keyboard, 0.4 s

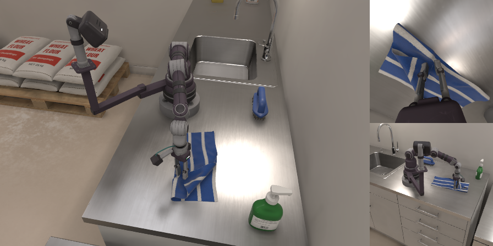R -3 685 535, 4 100 -3, -80 4 60, 15. Camera 705, 1 66 75, 100 -1 0

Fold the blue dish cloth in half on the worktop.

> a1 w1 x4
